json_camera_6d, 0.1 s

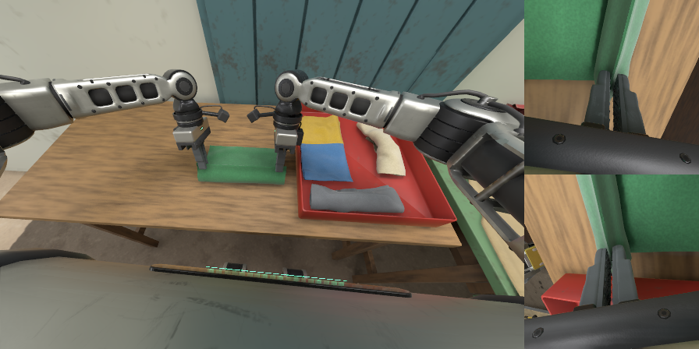R 49 -23 500, -8 81 58, 4 -58 81, 4. L -173 -32 514, 6 81 58, -8 58 -81, 6. Base. Head 5 58. Camera 1271, 0 -53 -85
{"right": {"position": [0.049, -0.023, 0.500], "rotation": [-0.996, -0.086, -0.010, 0.042, -0.582, 0.812], "gripper": 0.004}, "left": {"position": [-0.173, -0.032, 0.514], "rotation": [0.995, -0.005, -0.098, -0.077, 0.580, -0.811], "gripper": 0.006}, "base": [0.000, 0.000, 0.000], "head": [0.088, 1.011]}

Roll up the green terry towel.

{"right": {"position": [0.052, -0.036, 0.518], "rotation": [-0.997, -0.083, -0.002, 0.039, -0.479, 0.877], "gripper": 0.005}, "left": {"position": [-0.173, -0.046, 0.528], "rotation": [0.996, -0.004, -0.092, -0.079, 0.476, -0.876], "gripper": 0.005}, "base": [0.000, 0.000, 0.000], "head": [0.088, 1.011]}
